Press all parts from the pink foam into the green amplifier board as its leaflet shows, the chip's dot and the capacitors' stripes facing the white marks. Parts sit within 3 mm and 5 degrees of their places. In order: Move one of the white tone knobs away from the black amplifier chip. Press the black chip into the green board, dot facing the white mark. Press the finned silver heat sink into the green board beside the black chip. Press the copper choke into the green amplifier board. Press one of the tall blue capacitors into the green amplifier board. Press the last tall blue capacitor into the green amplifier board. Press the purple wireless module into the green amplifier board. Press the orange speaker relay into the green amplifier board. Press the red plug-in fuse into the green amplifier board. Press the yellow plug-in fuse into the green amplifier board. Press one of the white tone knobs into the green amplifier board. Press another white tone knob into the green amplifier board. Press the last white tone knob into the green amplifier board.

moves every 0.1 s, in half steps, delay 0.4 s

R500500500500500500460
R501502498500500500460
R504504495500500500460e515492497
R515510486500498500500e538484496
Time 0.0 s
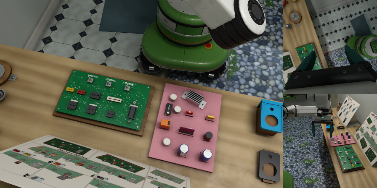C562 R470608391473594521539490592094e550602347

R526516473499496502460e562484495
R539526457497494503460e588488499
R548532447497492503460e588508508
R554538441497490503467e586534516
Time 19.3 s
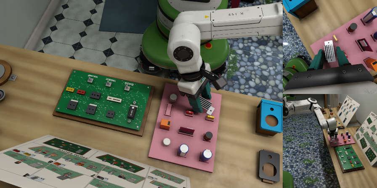C562 R546673333535591476442501418042e607600361

hold
hold
R499490502
R499478502
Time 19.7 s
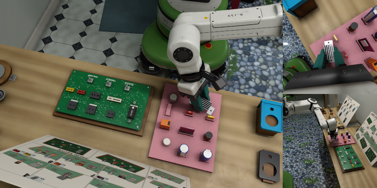C562 R546674333535591476442501418027e607600361

R494464500500504500500
R486456498502510501500
R464460496503522503500
R441470492506538505500
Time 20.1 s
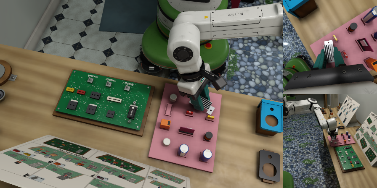C562 R545671333535591476442501418027e607599361

R418484491506554505500
R404494489506562505500
R394498488503568505500
R394498488502570504500
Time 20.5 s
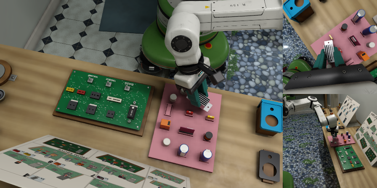C562 R538664332529592473430501429027e605594359

R394498488497570503500
R396500489495568503500
R404500489492564503500e452490482
R417500489490556502500
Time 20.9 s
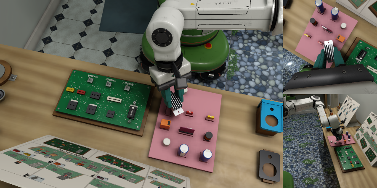C562 R517663329511594467405501469027e595592354

R440498493492540501500
R464498496494522500500
R486498498497510500500
hold
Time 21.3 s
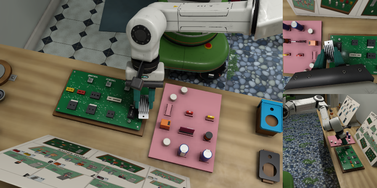C562 R497663327494592461401499514027e585590350

R500500500
hold
hold
hold
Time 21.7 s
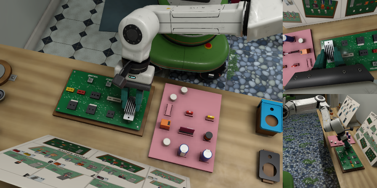C562 R493663326489591459403500525027e582590349

hold
R501504498499500502500
R501508498
R503510500
R502510501
R500510500
R500510500
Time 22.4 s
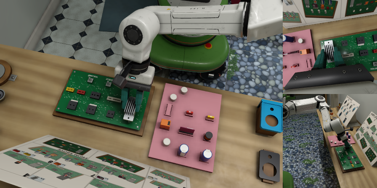C562 R493664326489590459403499525027e582591349

R500510500
R500510500
R500510500
R499508502
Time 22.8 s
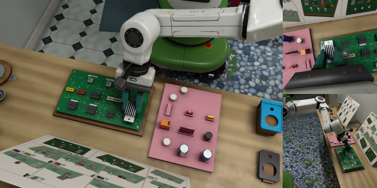C562 R493666326489591459403499525027e582593349

R502508501
hold
R502508501500500500500
hold
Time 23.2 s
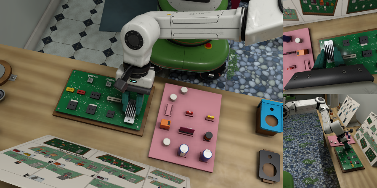C562 R493668326489590459403500525027e582594349

hold
R500504500
R500500500500500500514
R502500501500500500510
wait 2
R500498500
R500488500
R500474500
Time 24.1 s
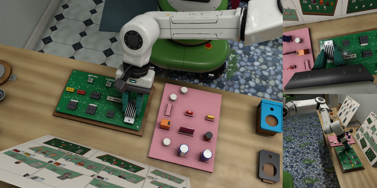C562 R493668326489590459403500525036e582594349

R500460500
R500454500
R500468500e504494501
R500486500e507524504
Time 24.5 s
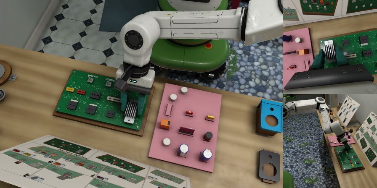C562 R493666326489590459403500525037e583593349

Re506542505
R504498498500500500497e510536506
R517486493e522514508
R536480489
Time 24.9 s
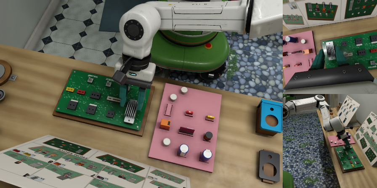C562 R493659326489590459403500525037e584592350

R559484480497500500500
R579496473
R591504468
R595506466
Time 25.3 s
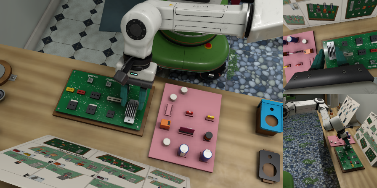C562 R495657325489590459403500525037e588595351

R598510466497500500500
R598514466e579514555
R597518467e571532558
R594520467e564526558
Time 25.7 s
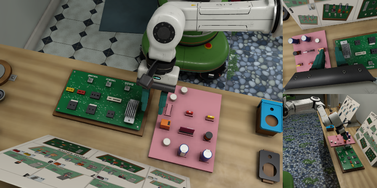C562 R512657319489590458403500525034e605594359

R587522469497500500500e552512550
R573520473
R551518483
R529514491
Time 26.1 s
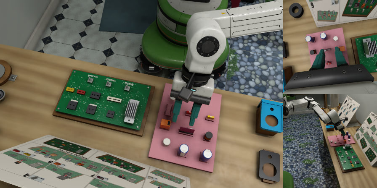C562 R532660312489589457403500525034e620599371

R510510498
R503506500
hold
hold
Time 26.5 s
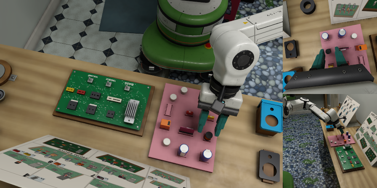C562 R546664308488589456403500525034e626600377

hold
R498510499
R497520500500498500500
R499528502
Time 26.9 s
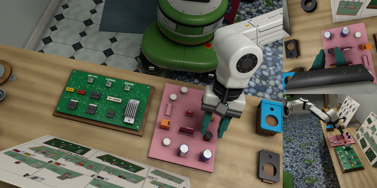C562 R547665307488589456403500525034e626600377

R500526500
R500522500
R500516500
hold
hold
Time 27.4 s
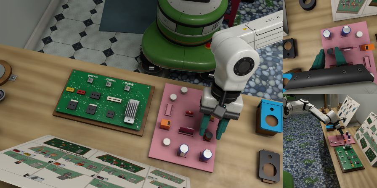C562 R546670307489589456403500524034e625604377

hold
R499500502500500500466
hold
hold
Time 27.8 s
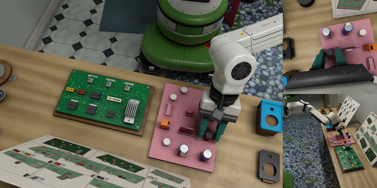C562 R546673307489589455403500524034e625606378

R500498500
hold
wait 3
R500496500
R500490500
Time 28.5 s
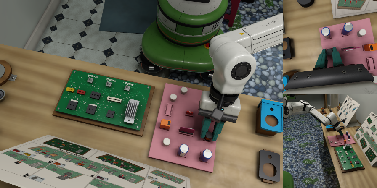C562 R546672307489589455403500524019e625606378

R497478500
R493464502
R476454506
R451448514e478470470
R428448520e461472456
